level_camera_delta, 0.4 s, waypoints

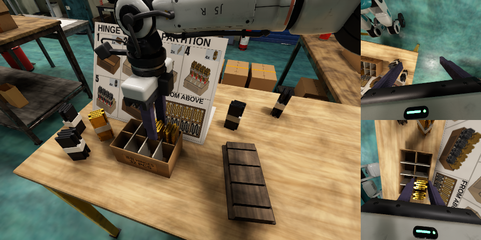R -61 322 293, 0 100 0, 34 0 94, 44. L -477 159 200, 0 100 0, -100 0 -5, 128. Base. Head -3 45. Camera 416, 0 71 71, 100 0 0

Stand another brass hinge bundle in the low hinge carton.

R500499500500500500512 L500500500 B500500500 E501500
